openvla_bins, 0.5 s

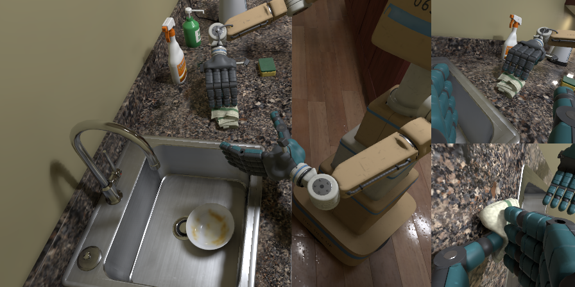R 27 -159 1074, 7 99 -12, -5 -12 -99, 0, tips 0 -14 177, 43 12 183, 14 12 183, -14 12 183, -43 12 183. L 116 -20 865, -56 -53 64, 76 -63 15, 156, tips 0 97 180, 43 -93 183, 14 -93 183, -14 -93 183, -43 -93 183. Camera 1650, -8 -64 -77

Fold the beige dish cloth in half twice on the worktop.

128 125 135 130 127 128 0 128 128 128 128 128 128 128 128 128 128 128 128 128 128 128 128 128 128 128 128 128 255 128 128 128 128 128 128 128 128 128 128 128 128 128 128 128
